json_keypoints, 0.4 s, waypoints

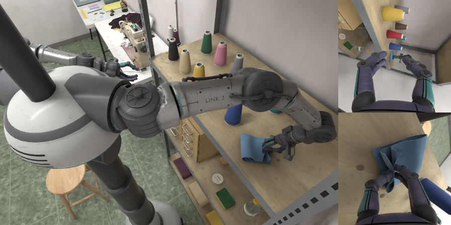R 179 -488 29, 0 49 -87, 0 87 49, 0, tips 0 -6 95, 8 2 98, -8 2 96. L 303 -4 153, 28 -91 -31, 10 -30 95, 25, tips 0 19 96, 8 -18 97, -8 -18 97. Camera -204 -333 613, 59 25 -77, 30 -95 -8
{"right": {"points": [178.4, -546.5, 133.5, 178.7, -496.8, 23.8, 178.7, -479.4, 33.5], "thumb": [0.0, -5.8, 95.4], "index": [7.6, 1.7, 98.0], "middle": [-7.6, 1.6, 96.5]}, "left": {"points": [269.0, 104.8, 190.0, 305.0, -10.9, 174.2, 300.5, 2.6, 130.9], "thumb": [0.0, 18.8, 96.0], "index": [7.6, -17.8, 96.9], "middle": [-7.6, -18.2, 97.0]}}

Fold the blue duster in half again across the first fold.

{"right": {"points": [178.9, -545.9, 133.3, 179.2, -513.1, 14.2, 179.1, -462.1, 42.5], "thumb": [0.0, -25.7, 95.7], "index": [7.6, 25.3, 95.9], "middle": [-7.6, 26.0, 96.1]}, "left": {"points": [269.2, 104.8, 189.9, 305.2, -10.8, 174.3, 300.7, 2.7, 130.8], "index": [7.6, -18.2, 97.0], "middle": [-7.6, -18.1, 97.0]}}
